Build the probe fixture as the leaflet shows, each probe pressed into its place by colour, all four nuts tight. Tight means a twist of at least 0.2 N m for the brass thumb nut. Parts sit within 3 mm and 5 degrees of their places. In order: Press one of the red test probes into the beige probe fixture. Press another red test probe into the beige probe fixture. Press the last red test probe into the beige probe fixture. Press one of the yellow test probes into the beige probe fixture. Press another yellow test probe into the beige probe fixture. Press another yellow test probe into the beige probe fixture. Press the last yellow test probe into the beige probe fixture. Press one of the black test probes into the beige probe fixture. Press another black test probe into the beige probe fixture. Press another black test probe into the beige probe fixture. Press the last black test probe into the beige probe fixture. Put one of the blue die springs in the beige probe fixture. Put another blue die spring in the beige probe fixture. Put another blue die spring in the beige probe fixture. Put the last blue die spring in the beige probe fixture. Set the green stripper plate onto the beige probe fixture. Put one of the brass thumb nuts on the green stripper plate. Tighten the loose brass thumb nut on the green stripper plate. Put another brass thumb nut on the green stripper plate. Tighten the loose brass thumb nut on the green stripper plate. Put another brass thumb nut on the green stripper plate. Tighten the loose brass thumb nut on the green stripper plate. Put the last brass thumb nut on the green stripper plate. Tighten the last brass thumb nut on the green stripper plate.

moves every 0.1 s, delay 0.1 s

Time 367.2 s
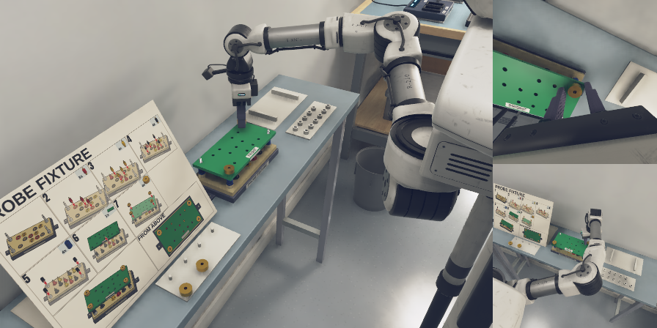C538 R495661501500600500492500600035e580591473

R500501499500484500500
R501501499500475500500
R501501500500467500500
R500500500500457500500
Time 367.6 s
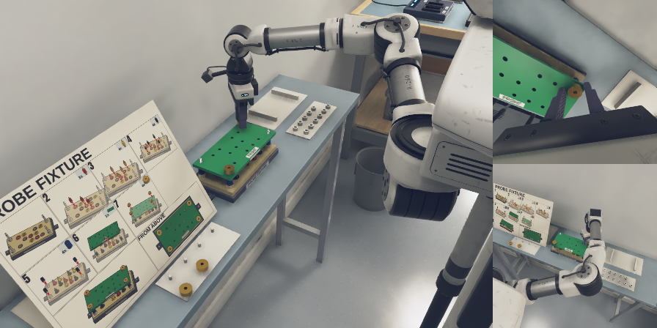C538 R496661501500600500466500594035e581593474

R499499500500449500500
R500499500500445500500
R500499501500444500500e502515504
R500500501500444500500
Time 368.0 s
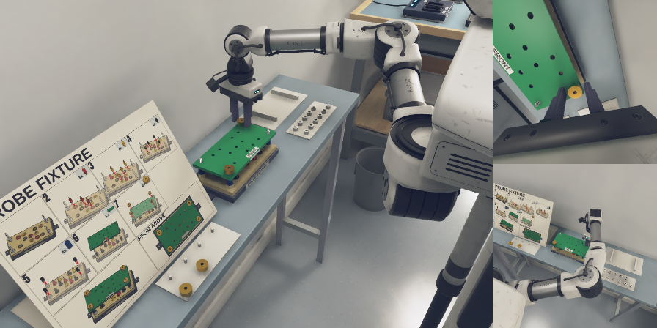C538 R496661501500600500413500549035e582597475

R500501500500445500500
R500500500500445500500
R500500500500444500500
R500500500500444500500
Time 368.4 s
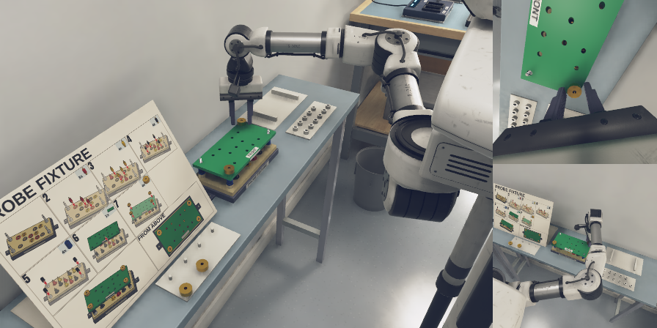C538 R496661501500600500404500473035e582602476

R500500500500444500500
R500499500500444500500
R501500500500444500500
R500501500500444500500
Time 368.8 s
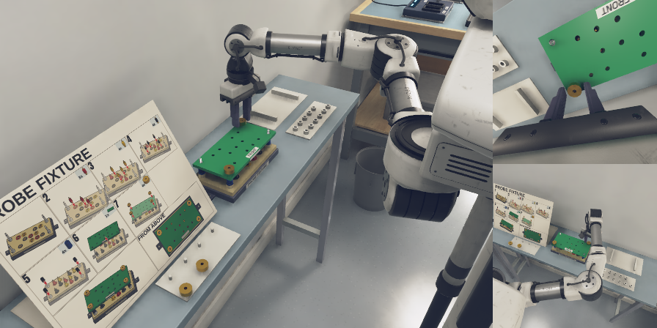C538 R496661501500600500452500412035e583605477

R500501500500444500500
R500501500500444500500
R501500500500444500500
R500500500500444500500
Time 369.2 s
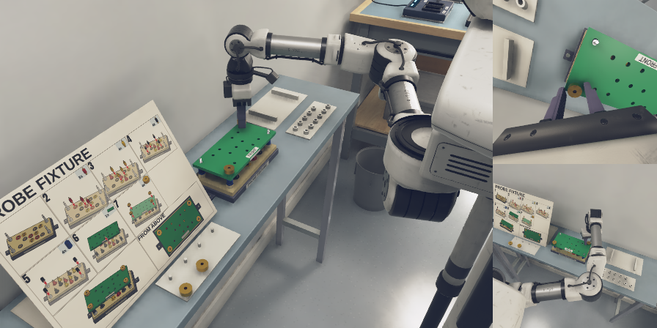C538 R496661501500600500528500404035e583608478

R500500499500444500500
R500500499500445500500
R501500500500445500500
R500500500500444500500
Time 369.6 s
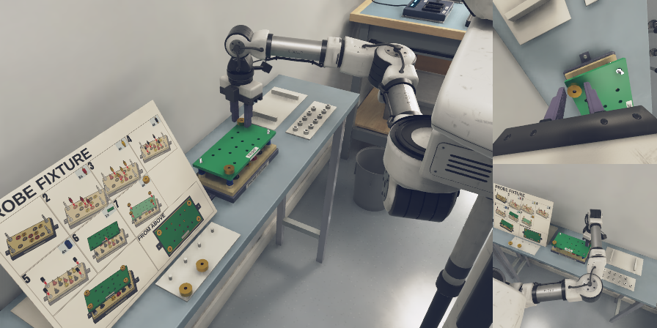C538 R496661501500600500588500452035e583610478

R500500501500444500500
R500500500500444500500
R500501500500444500500
R500501500500444500500
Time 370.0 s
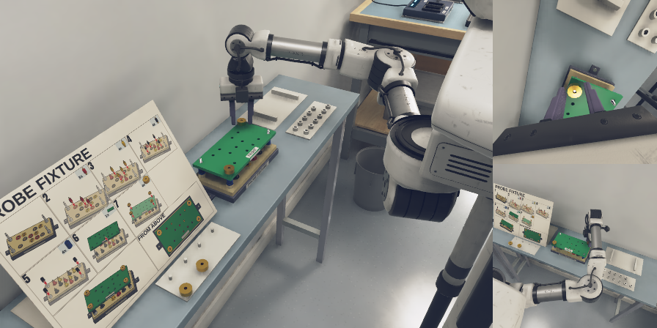C538 R496661501499600500596501528035e583612478

R500500500500445500500
R500499500500452500500
R499499500500462500500
R499500500500478500500
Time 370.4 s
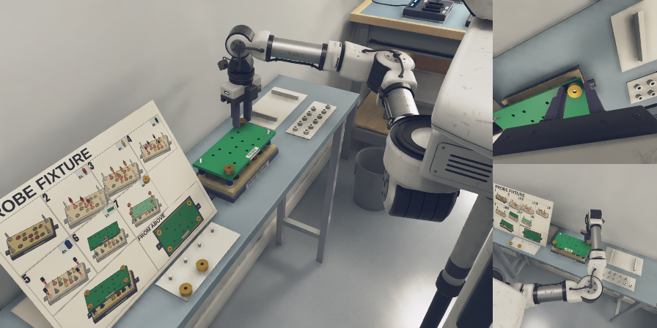C538 R496661501499600500554501584035e583614478

hold
hold
hold
hold
R501501500
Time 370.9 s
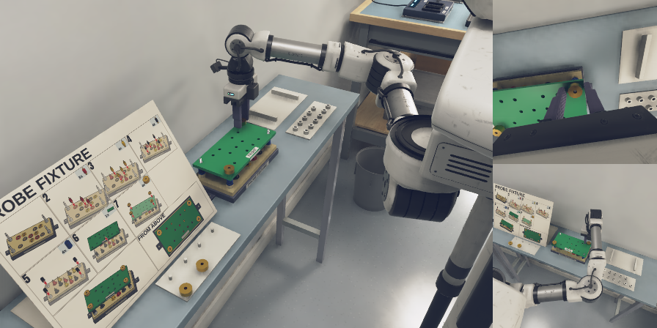C538 R496661501499600500542501591035e583614478

R501501500500500500465
hold
hold
hold
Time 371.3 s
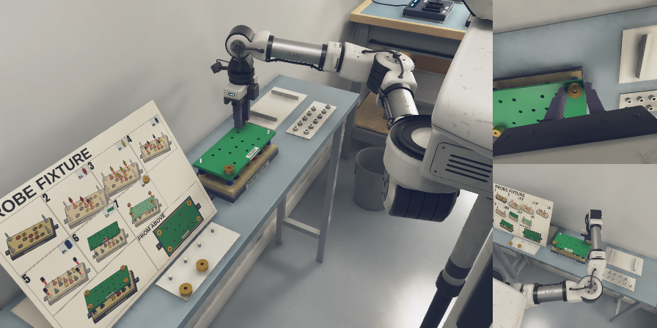C538 R496661501499600500542501591028e583614478

hold
hold
R500501500500501500500
R500500501500507500500
R500500501500515500500
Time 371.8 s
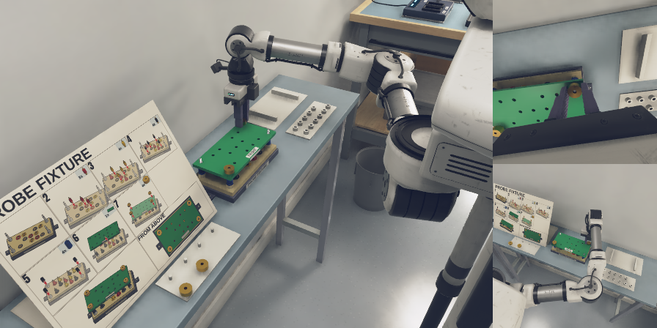C538 R496661501499600500543501590025e583614478

R500500501500528500500
R500501501500539500500
R500500501500545500500
R500500500500547500500
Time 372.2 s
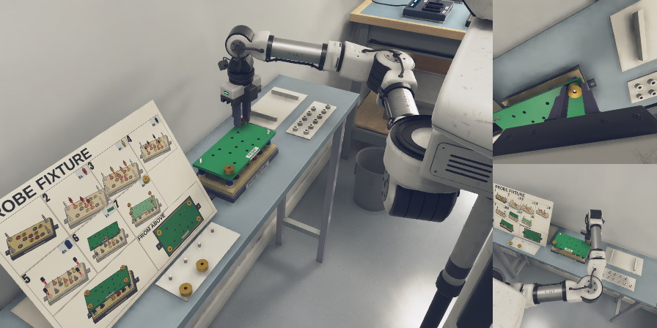C538 R496661501499600500577501564025e583613478

R500500500500546500500e500499500
R500499500500544500500
R500499500500534500500
R501499500500524500500
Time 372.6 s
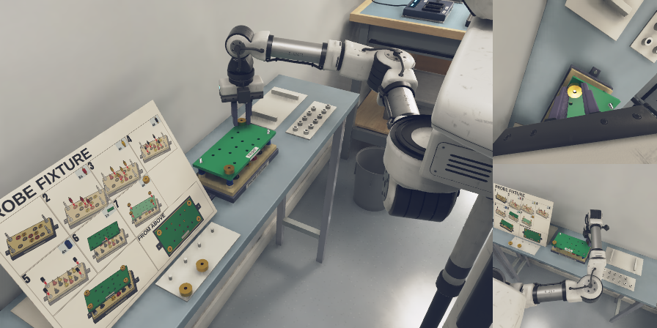C538 R496661501499600500600501507025e583612478

R501499500500512500500
hold
hold
R501499500500508500500
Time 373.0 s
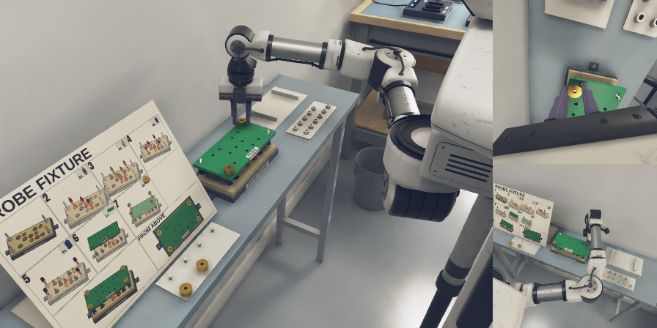C538 R496661501499600500600501492025e583612478

R501499500500518500500
R501499500500532500500
R501500501500541500500
R501500501500537500500
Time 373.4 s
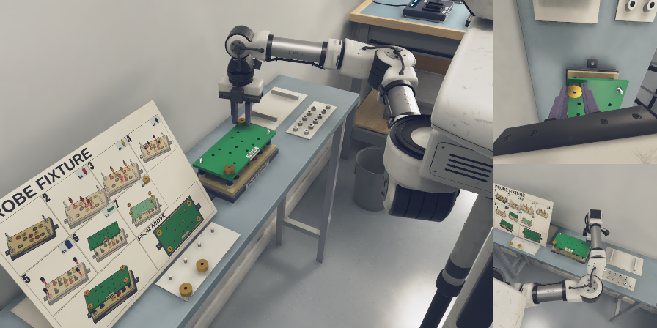C538 R496662501499600500592501461025e583610478

R501500500500527500500
R501500500500514499500
hold
hold
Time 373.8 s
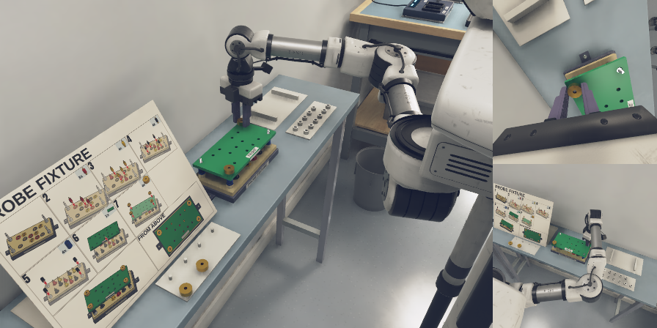C538 R496662501500600500574500433025e583609478

R501500500500508500500
R501500501500518500500
R501500501500532500500
R501500500500541500500
